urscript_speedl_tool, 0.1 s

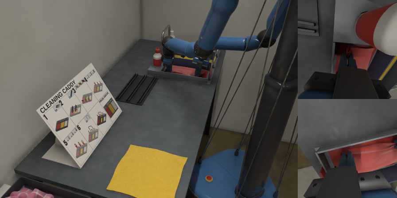R 301 856 1541, -14 99 6, -93 -15 32, 5. L 132 856 1599, 9 96 25, 32 -27 91, 8. Base. Camera 1708, 0 56 83, 100 0 0

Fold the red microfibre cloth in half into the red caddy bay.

speedl(in_tool([0.000, 0.000, 0.000, 0.00, 0.00, 0.00]), a=5) # right
rq_move(243) # right
speedl(in_tool([0.000, 0.000, 0.000, 0.00, 0.00, 0.00]), a=5) # left
rq_move(233) # left
set_base([0.000, 0.000, 0.00])
